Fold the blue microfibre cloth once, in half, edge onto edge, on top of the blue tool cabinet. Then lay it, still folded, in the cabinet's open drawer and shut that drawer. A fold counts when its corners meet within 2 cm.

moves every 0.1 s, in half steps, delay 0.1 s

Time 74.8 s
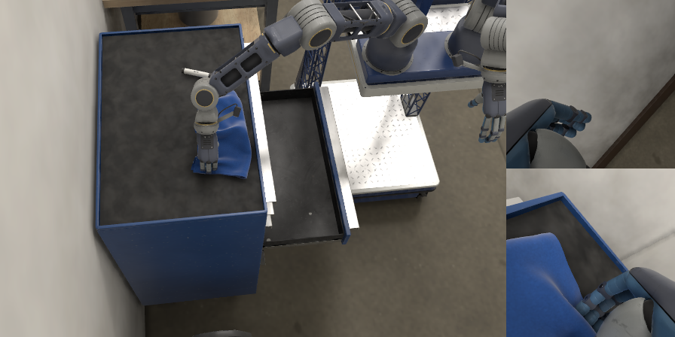C562 R482835432500600500504500400023t513513605i517548605m504548605r489546603e544757491 L644771430500600500488500599081t513510603i518411604m503411605r489410602e677704528

Ri500494500m500496501r500494499
Ri500494499m500496500r500494499
Ri500494499m500495500
Rm500495500
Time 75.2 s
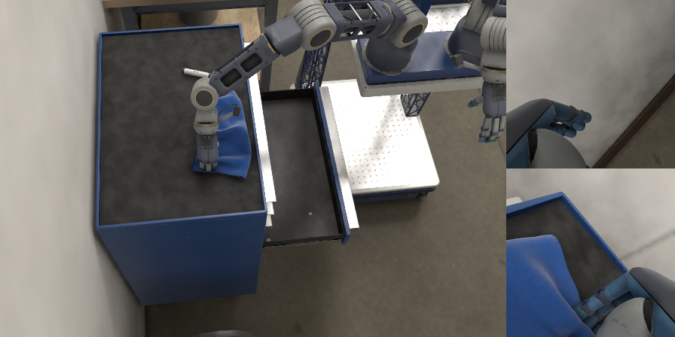C562 R482835432500600500504500400017t513513605i517542606m504543605r489540602e544757491 L644771430500600500488500599081t513510603i518411604m503411605r489410602e677704528

Rm500496500
Rt500513499i500497499m500500499
Rt501522496i499493497m500498498
Rt502530492i498489494m500495497
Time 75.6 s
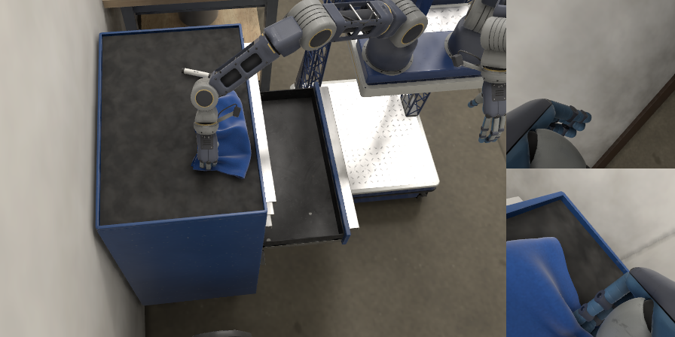C562 R482836432500600500504500400010t513515605i517537604m504539604r489538602e544757491 L644771430500600500488500599081t513510603i518411604m503411605r489410602e677704528

hold
hold
Rt501526492m502494498
hold
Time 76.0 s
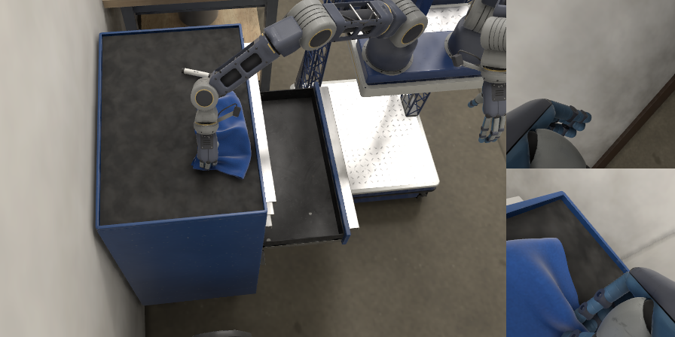C562 R482836432500600501504501400006t514519605i518537604m502538604r489538602e544757491 L644771430500600500488500599081t513510603i518411604m503411605r489410602e677704528

R503504502
hold
R503504502
hold
R503502502
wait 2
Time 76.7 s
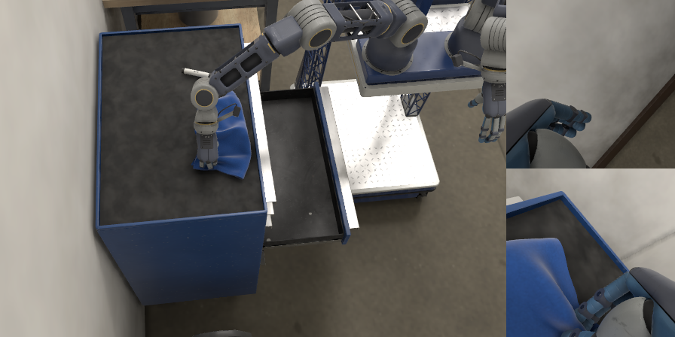C562 R482835432500600501504501400005t514520605i518538604m506538605r489538602e544756491 L644771430500600500487500599081t513510603i518411604m503411605r489410602e677704528

R502484507496502499500
R502464514493502500500
R499444522490500500500
R498436529490500500500m498494497
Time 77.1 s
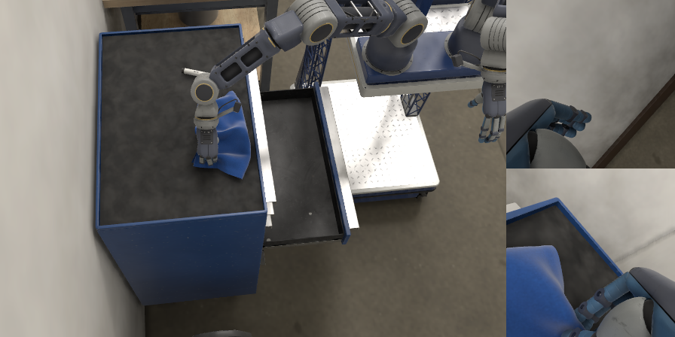C562 R481829434500600496503496400005t514520605i518538604m506538605r489538602e545752494 L644771430500600500487500599081t513510603i518411604m503411605r489410602e677704528

R500430537490500500500
R501426546491500498500t501526492
R498420553491500498500
R494416558491500498500i497488494
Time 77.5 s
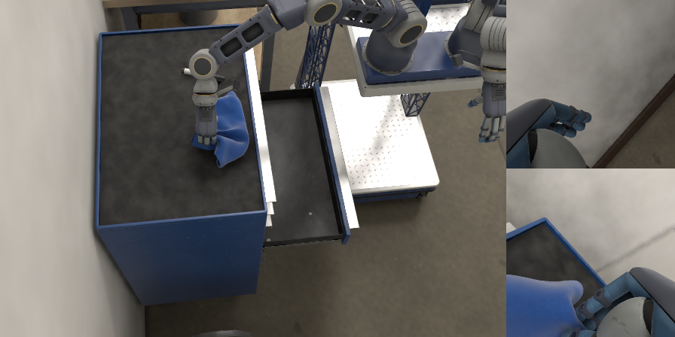C562 R481814443500599489503489401005t514521605i519539604m503538605r489538602e547742502 L644771430500600500488500599081t513510603i518411604m503411605r489410602e677704528

R495416561491500498500m501493496
R496418559493498500500
R496418562493498500500
R498420563493500500500
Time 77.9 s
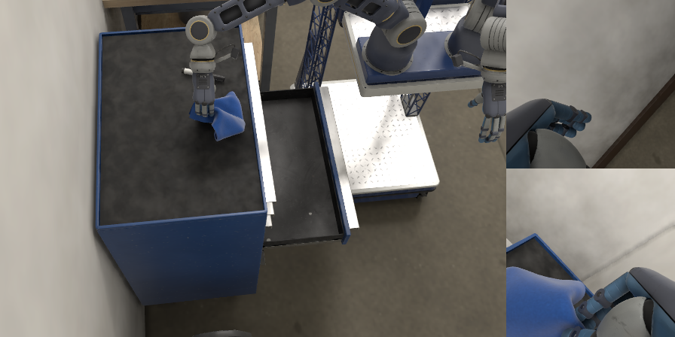C562 R480799453501599484504484401005t514522605i519539605m503539605r489538602e549737509 L644771430500600500487500599081t513510603i518411604m503411605r489410602e677704528

R497426560493500500500
R495430556496498499500
R494432558496498499500
R497430560496498499500
